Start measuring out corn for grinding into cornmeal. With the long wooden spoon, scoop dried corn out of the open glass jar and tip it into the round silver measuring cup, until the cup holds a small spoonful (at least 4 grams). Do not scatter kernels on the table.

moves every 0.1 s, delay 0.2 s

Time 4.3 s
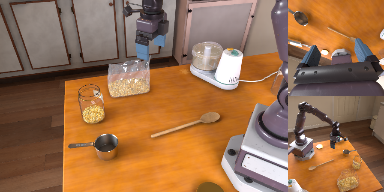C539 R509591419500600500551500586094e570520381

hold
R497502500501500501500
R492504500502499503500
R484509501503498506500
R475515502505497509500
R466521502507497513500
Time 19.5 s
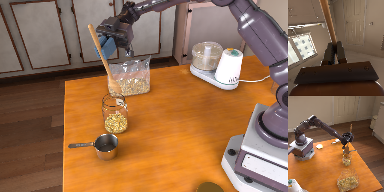C539 R472581397459529414591501458011e552541402

hold
R500500500500500500500
hold
R500501500
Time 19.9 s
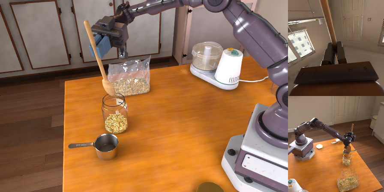C539 R469579396461524411592501460011e550544404

R500505500
R500510501499500501500
R500519502498500501500
R500527502498500501500
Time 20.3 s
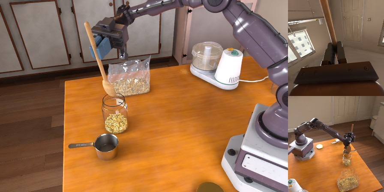C539 R469581396461524411592501460011e550545404

R500535502497500501500
R500539502497500501500
R501540502497500501500
R502538501498500501500
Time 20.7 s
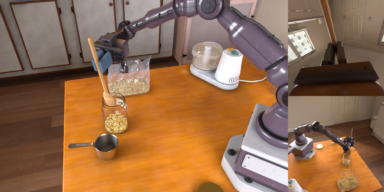C539 R469594397460520410592501460011e548550407

R502533500498500501500
R501527500
R500520500500500500500
R499516500502500499500
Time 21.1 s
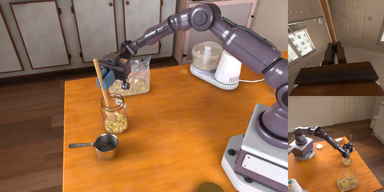C539 R470609398460516410592501460011e545560411

R499512501504500499500
R500508501504500498500
R501506501505500498500
R501505501507500498500
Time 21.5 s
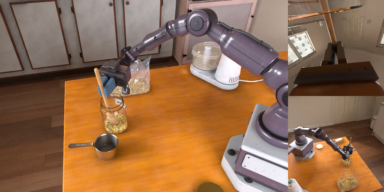C539 R470616398460520410592502460011e544564411

R501505501507500497500
R500504500506500497500
R499504500506500498500
R500504501506500498500
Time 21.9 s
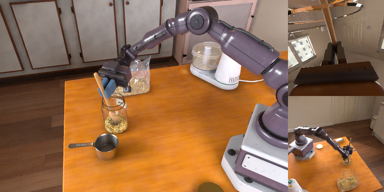C539 R470618399461530413592502460011e543562410

R500504501506500498500
R500503500506500498500
R500500499506500497500
R499498498506500497500
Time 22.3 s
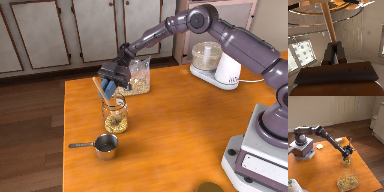C539 R470620399462538416592502460011e543560408

R498496495506500498500
R498493493507500498500
R497492491507500497500
R497492491507500497500
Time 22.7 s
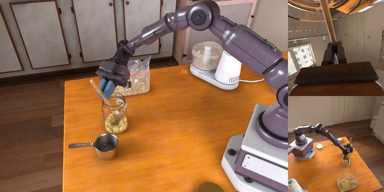C539 R470618397464546419592502460011e543557405

R497492490508500497500
R496493489508500497500
R495495488509500496500
R495496488510500496500
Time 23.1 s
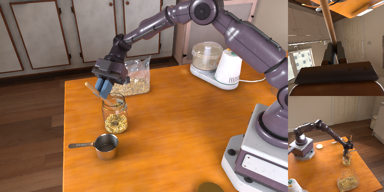C539 R468615393466557425592503461011e543550400

R496498488510500496500
R496500488511500496500
R495502488511500496500
R494503488511500496500
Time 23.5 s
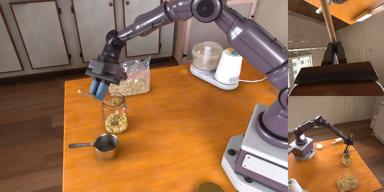C539 R466614387470569434592503461011e542546393

R494504488511500496500
R495504489510500496500
R495505490510500496500
R496505490509500496500
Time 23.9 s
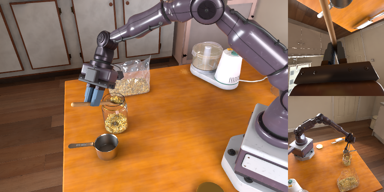C539 R464616382475581447592504462011e540544385

R496505491508500497500
R496504493506500498500
R497502494503500499500
R498501494502500499500
